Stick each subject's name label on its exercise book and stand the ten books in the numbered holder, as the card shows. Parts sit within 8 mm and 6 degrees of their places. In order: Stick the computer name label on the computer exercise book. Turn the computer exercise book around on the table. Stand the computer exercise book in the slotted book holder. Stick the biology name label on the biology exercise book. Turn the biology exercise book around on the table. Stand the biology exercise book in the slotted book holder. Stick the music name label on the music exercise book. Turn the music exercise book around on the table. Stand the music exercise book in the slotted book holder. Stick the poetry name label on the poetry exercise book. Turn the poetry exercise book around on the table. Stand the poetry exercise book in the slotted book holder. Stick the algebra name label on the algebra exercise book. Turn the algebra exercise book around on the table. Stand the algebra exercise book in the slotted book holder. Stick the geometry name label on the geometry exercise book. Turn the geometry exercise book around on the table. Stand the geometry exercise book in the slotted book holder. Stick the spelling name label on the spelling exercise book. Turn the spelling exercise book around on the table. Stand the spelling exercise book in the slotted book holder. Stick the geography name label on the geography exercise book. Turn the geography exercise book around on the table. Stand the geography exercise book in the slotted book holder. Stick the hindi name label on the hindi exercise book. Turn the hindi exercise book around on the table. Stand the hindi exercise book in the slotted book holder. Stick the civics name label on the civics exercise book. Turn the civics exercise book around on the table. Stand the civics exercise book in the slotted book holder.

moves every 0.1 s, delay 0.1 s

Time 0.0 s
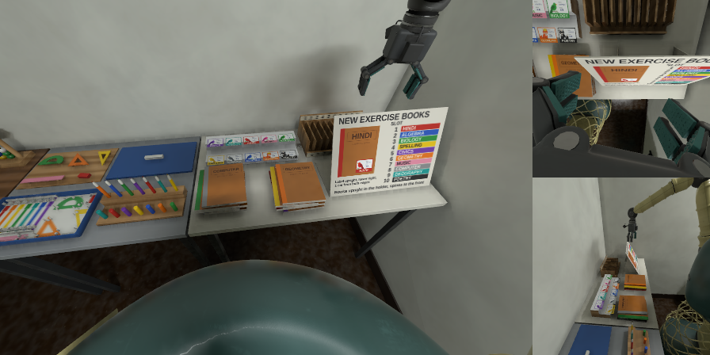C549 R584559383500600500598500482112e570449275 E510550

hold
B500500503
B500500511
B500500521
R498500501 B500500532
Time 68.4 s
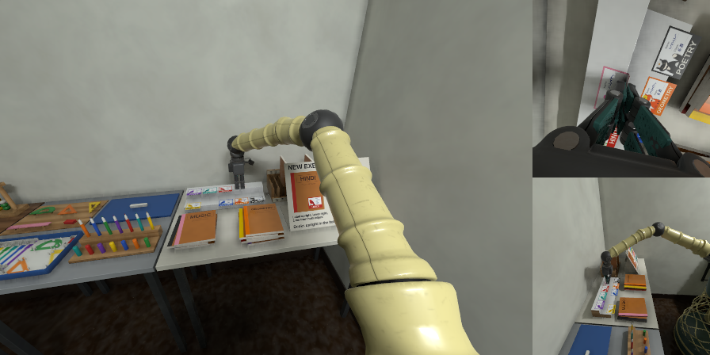C527 R466624470501600503517503401000e537528379 E471528

R497493499503500488500
R498491499502500491500
R499489500501500495500
R500479500500500501500
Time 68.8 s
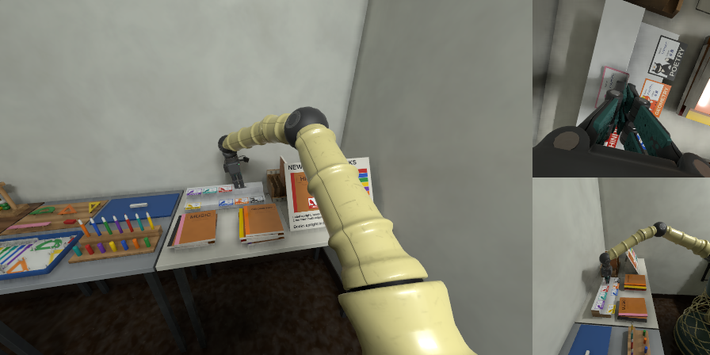C527 R466622469517598506517503402000e527526377 E471528

R502470500499500505500e517489498
R502478499499500505500
R501493500
hold
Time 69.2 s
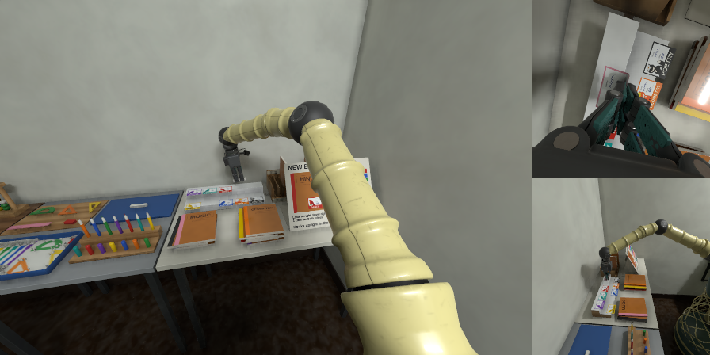C527 R466612470514599506517504402000e530523376 E471528

hold
hold
hold
hold
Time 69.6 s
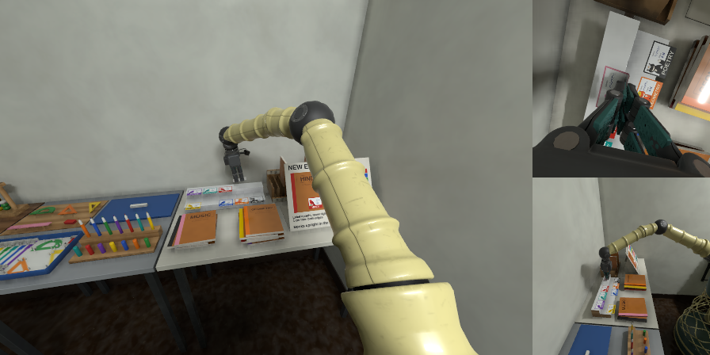C527 R466612470513599506517503402000e531523376 E471528

R500499499
hold
hold
hold
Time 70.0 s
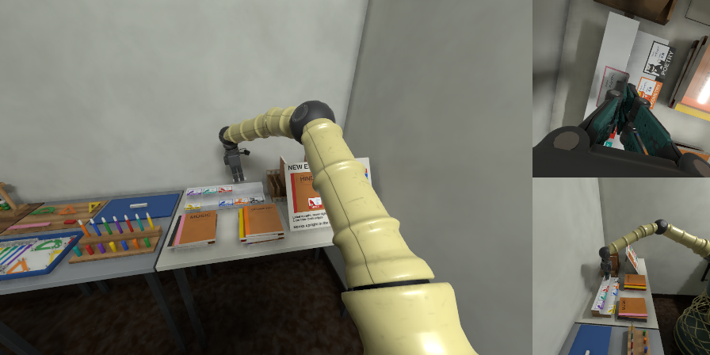C527 R466612469513599506517503402000e531522376 E471528

R497487493
R493476485500499501500
R485478469500497502500
R478490456499496503500e511477488
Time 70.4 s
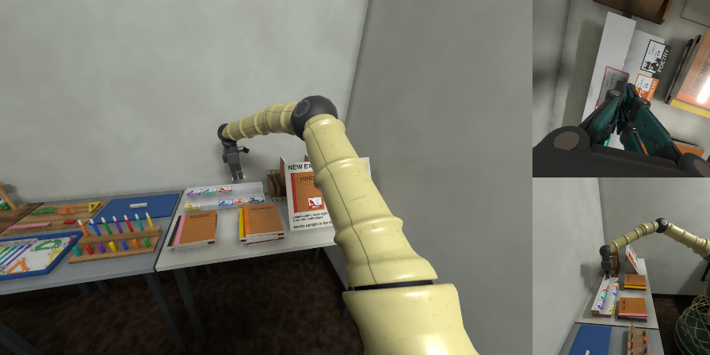C527 R465608466513599506518503402000e532518374 E471528

R475500451498496503500e511480489
R475505450498497504500e508482490
R475507448497498504500e506484491
R476508447497499504500e504486491
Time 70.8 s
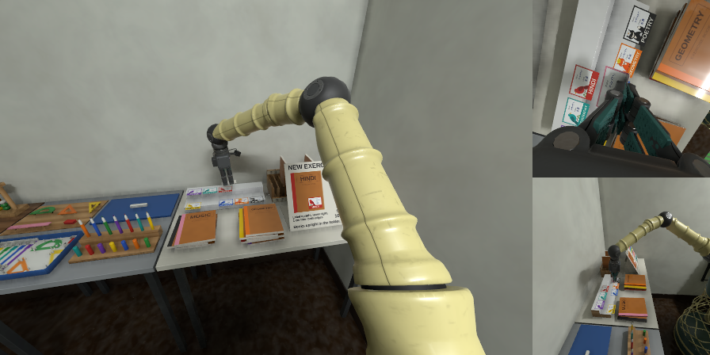C527 R454606447508600506523504403000e535508369 E471528

R478509448500500504500e502483489
R479509448504500504500e500479485
R480507446507501505500e496472478
R481507445509502505500e489467472
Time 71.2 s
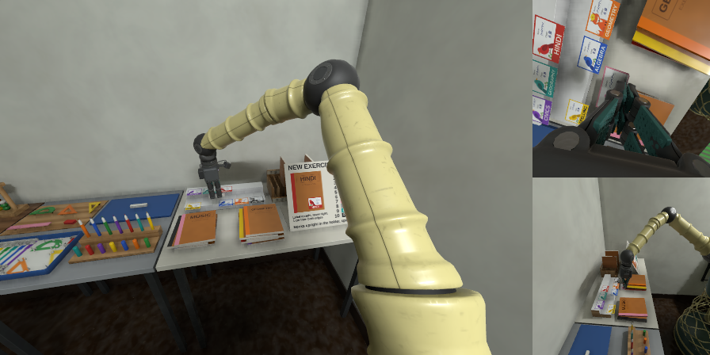C527 R444610424502600507524507403000e536500363 E471528

R484512449511502504500e480467469
R488520457512501504500
R492525472510500504500e461477467
R496522486507500502500e459484471
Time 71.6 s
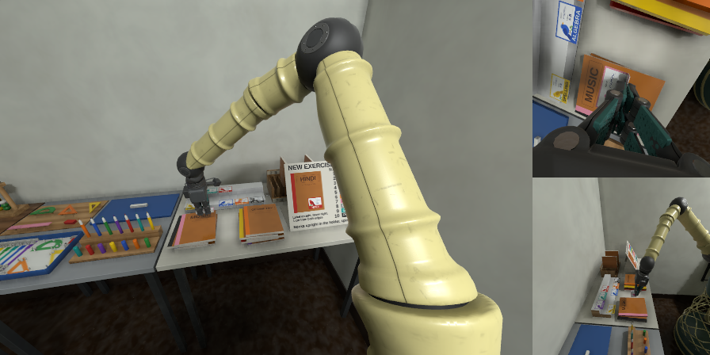C527 R437616403496597524520524405000e527486350 E471528

R499513496e475493483
R500504499501500500500e491498494
hold
R500499500
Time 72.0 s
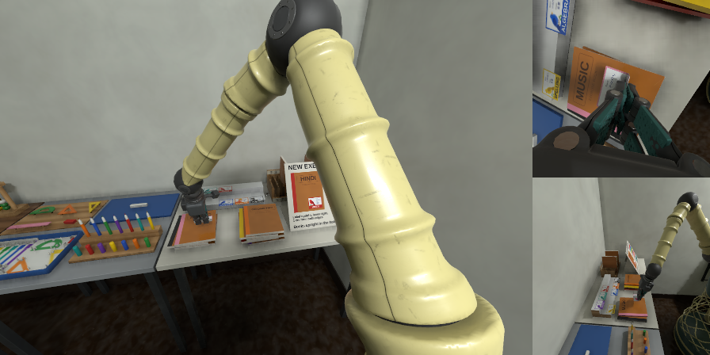C527 R437622399494595530520531407000e515482342 E471528

hold
hold
R499500500
R499501500
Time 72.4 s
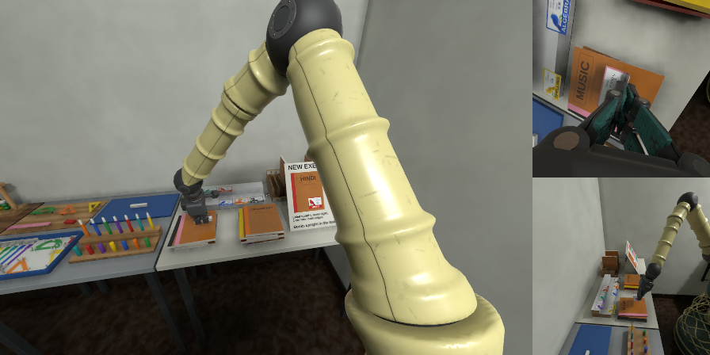C527 R437622399494595530520531407000e515482342 E471528

R499501500
hold
hold
R499506497502500501500e483496488
